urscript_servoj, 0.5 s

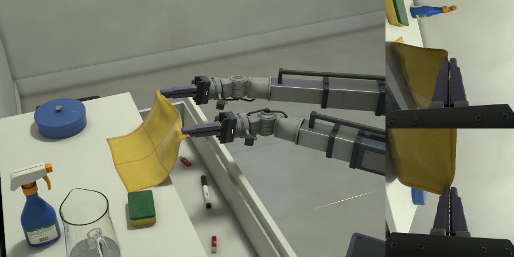R joints -16 139 139 104 -30 -12, 873 179 298, 71 70 12, -9 -9 99, 2. L joints -1 45 65 -100 -46 7, 729 326 298, 71 70 12, -9 -9 99, 2. Torso joints 494. Camera 223 1296 1124, 36 -72 -60, -90 -43 -3
servoj([-0.2732, 0.139, 0.139, 1.8230, -0.5174, -0.2179]) # right
rq_move(250) # right
servoj([-0.0192, 0.045, 0.065, -1.7451, -0.8043, 0.1189]) # left
rq_move(250) # left
set_torso([0.494])

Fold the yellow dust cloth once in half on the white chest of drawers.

servoj([-0.2713, 0.138, 0.138, 2.3453, -0.6585, -0.6538]) # right
rq_move(255) # right
servoj([-0.0241, 0.044, 0.064, -2.1517, -0.8897, 0.3878]) # left
rq_move(252) # left
set_torso([0.496])
